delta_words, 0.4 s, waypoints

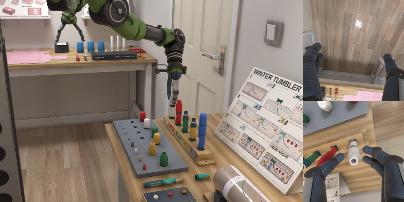R 97 412 1220, -1 100 0, -9 0 100, 38, tips 0 -28 145, 12 27 146, -12 26 146. L -472 281 1875, 0 100 0, -93 0 -36, 126, tips 0 75 145, 12 -74 147, -12 -74 147. Base. Camera 519, 1 33 94, 100 -2 0

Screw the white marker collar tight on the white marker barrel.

R left 1 up 1 ccw 40 tipright 1 open 1t500500500i500500500m500500500 L right 0 tipaway 0 B500500500
